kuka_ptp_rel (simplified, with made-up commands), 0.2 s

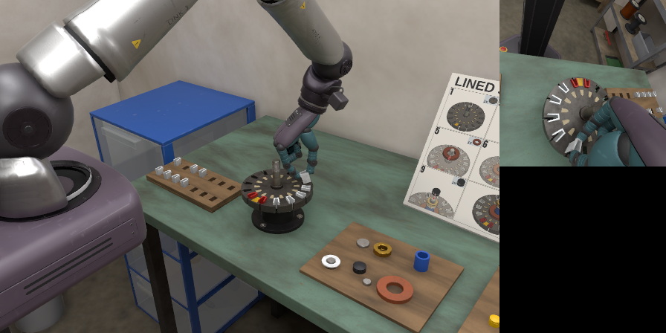R joints 17 60 15 74 0 66 -147, 557 -46 109, 19 -15 -97, -74 63 -24, 5, tips 15 32 124, 16 59 125, 7 45 63, -10 43 56, -22 42 51. Torso joints 825. Base. Camera -128 -538 592, 64 60 -48, 66 -75 -6

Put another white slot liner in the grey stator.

PTP_REL {A1 0.66, A2 2.22, A3 0.62, A4 -3.67, A5 0.79, A6 4.82, A7 -0.72}
GRIP(0.0)
